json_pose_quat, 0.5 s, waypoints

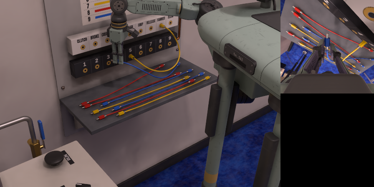R 683 271 979, 4 1 -100, 78 -63 2, 14. Base. Camera -605 657 1637, 80 -30 -53, -35 -94 -1
{"arm": {"position": [0.683, 0.271, 0.979], "rotation": [0.003, 0.902, 0.431, 0.023], "gripper": 0.014}, "base": [0.000, 0.000, 0.000]}

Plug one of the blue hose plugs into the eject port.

{"arm": {"position": [0.695, 0.224, 1.042], "rotation": [-0.002, 0.982, 0.187, 0.017], "gripper": 0.000}}
